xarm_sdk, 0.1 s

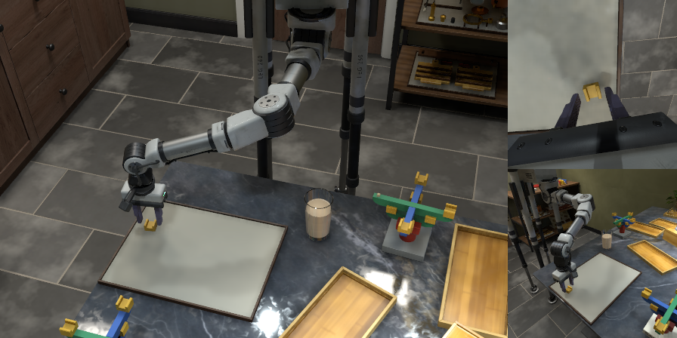R 656 -444 42, 0 0 -100, -13 -99 0, 46. Base. Camera 1881 -45 1358, -73 -6 -68, -5 100 -4
arm.set_servo_cartesian([655.9, -444.1, 42.3, 179.9, 0.1, -7.3])
arm.set_gripper_position(352)
base.move(0.0, 0.0, 0.0)

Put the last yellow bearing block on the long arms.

arm.set_servo_cartesian([655.4, -445.2, 28.8, 179.8, 0.0, -7.2])
arm.set_gripper_position(50)
base.move(-0.1, 0.1, 0.0)
